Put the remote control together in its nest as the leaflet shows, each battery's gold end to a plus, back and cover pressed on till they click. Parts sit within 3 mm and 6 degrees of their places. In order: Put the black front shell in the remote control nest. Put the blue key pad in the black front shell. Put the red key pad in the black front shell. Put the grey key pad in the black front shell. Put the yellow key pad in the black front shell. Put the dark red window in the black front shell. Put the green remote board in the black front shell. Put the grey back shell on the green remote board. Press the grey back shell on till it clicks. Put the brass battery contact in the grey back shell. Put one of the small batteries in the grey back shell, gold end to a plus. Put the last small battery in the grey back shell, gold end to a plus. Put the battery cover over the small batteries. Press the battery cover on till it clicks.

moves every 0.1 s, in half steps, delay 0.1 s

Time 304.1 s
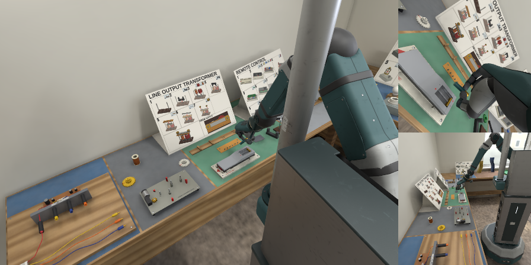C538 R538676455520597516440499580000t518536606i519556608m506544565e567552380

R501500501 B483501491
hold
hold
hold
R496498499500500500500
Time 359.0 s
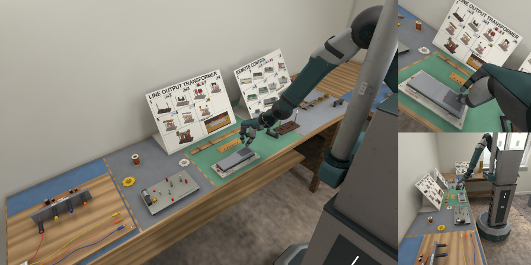C538 R539674452482598488444500583002t515535624i516559625m507544574e603549406

R520452486t500466500i499532500
R520448483t500467499i499534498
R520450483i501524498
R520454483t500487498
R520460486
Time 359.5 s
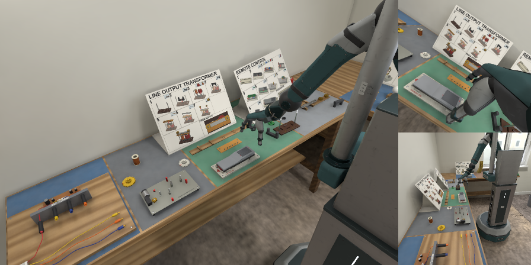C538 R544662448482598488444500583067t515492624i515604624m507544574e611541400

R516468487
R510482493
R503494497
hold
hold
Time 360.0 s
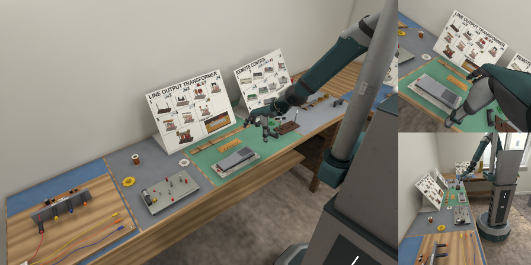C538 R546657446482598488444500583072t515488623i516605624m507544574e616537395

hold
hold
hold
hold
hold
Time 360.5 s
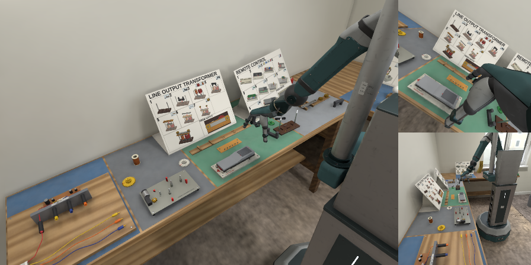C538 R546657446483598488444500583072t515488623i516605624m507544574e616537395

hold
hold
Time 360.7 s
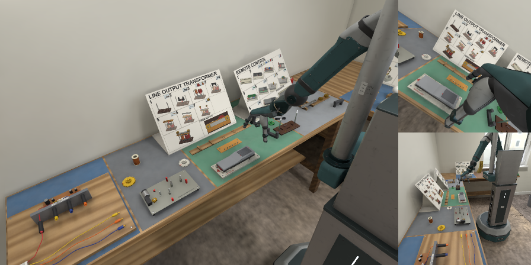C538 R546657446483598488444500583072t515488623i516605624m507544574e616537395

hold
hold
hold
hold
hold
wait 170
done
